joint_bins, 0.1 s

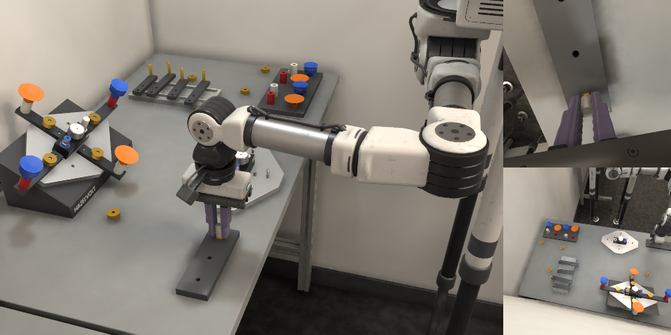R joints -98 90 92 107 -90 -89 80, 586 336 896, 0 0 -100, 100 0 0, 12. Torso joints 650. Base. Camera 289 1085 1573, 25 -79 -56, -96 -29 -1

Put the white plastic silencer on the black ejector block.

128 130 124 129 125 125 127 1 128 128 128 128
